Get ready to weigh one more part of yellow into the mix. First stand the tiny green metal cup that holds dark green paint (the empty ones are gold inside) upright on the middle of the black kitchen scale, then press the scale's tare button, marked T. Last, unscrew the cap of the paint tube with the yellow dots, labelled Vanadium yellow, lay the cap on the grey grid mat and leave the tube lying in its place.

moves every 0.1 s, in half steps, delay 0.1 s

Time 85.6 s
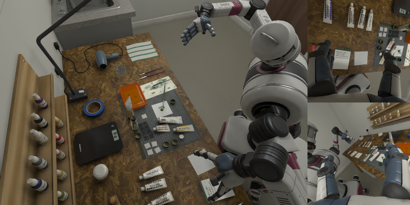C553 R554631448468507405415541532126t500425645i523574647m500574647r477574647e650634520 L542660290458590511466473590126t500576645i523426647m500426647r477426647e611658241

hold
R503490499e504488498 L503494499
R506470497501500503500e509456489 L504476498501500503500e482500495
R509450496502500504500e513426482 L506458497502500504500e469490489
R507440495e512412475 L504446497e466474488
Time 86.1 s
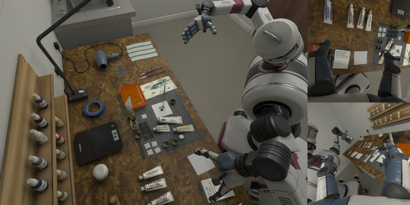C553 R554627448468507405414540532126t500425645i523574647m500574647r477574647e650631519 L542656290456589512466472590126t500576645i523426647m500426647r477426647e609657240

R504446497e508414474 L501446498e465460489
R496458502e502424476 L497452501498500499500e466460490
R491474504499500497500e498430476 L495466504498500499500e477460492
R491492504499500497500e491446479 L495484504498500496500e488470493
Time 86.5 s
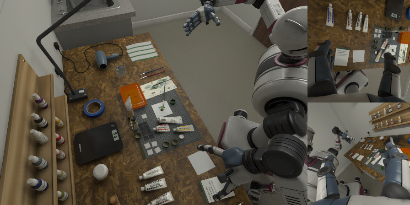C553 R555616447468507405414540532126t500425645i523574647m500574647r477574647e652613514 L542646290456589512466471590126t500576645i523426647m500426647r477426647e602651238

R491508504499500497500e493474489 L496500502e491486500
hold
hold
hold
